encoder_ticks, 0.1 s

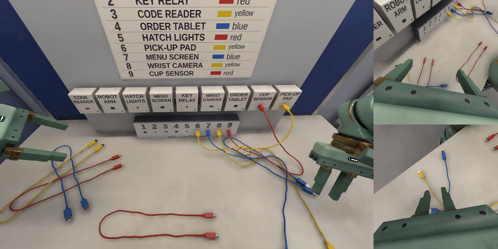R joints 30 80 -22 119 162 -140 -63, 290 -374 122, -46 20 -87, 41 91 -1, 28. L joints 102 91 -85 122 137 -74 -16, 424 316 215, 29 -57 -77, -89 -45 0, 110. Torso joints 282. Base. Head -3 44. Camera 171 -4 501, 72 -4 -70, -5 -100 0
2387,2961,1800,3407,3886,453,1326,28,3209,3088,1076,3432,3606,1207,1861,110,282,0,0,2048,2013,2550

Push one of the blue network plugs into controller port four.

2479,2958,1695,3401,3901,391,1273,28,3207,3087,1074,3430,3605,1210,1858,110,284,0,0,2048,2013,2549
